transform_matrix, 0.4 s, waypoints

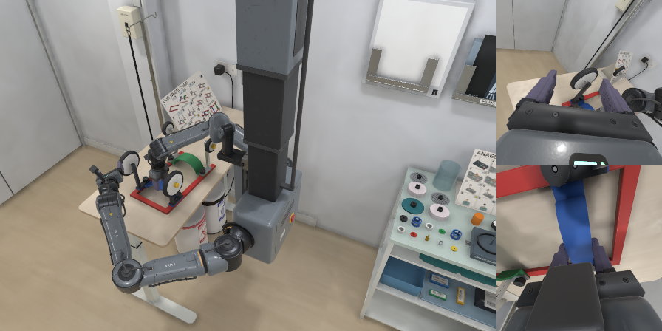R 613 -82 942, 12 -1 -99, 9 100 0, 45. L 689 111 1169, 68 -69 -24, -63 -72 30, 82. Base. Camera -375 911 2228, 33 -67 -66, -90 -44 -1
right matrix: -0.989 0.087 0.115 0.613 0.086 0.996 -0.012 -0.082 -0.116 -0.001 -0.993 0.942; gripper: 0.045
left matrix: 0.382 -0.628 0.678 0.689 0.050 -0.719 -0.694 0.111 0.923 0.299 -0.243 1.169; gripper: 0.082
base: 0.000 0.000 0.000

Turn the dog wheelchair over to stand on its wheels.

right matrix: -0.989 0.086 0.117 0.593 0.086 0.996 -0.009 -0.082 -0.118 0.001 -0.993 0.943; gripper: 0.036
left matrix: 0.381 -0.629 0.678 0.690 0.049 -0.719 -0.694 0.112 0.923 0.297 -0.243 1.170
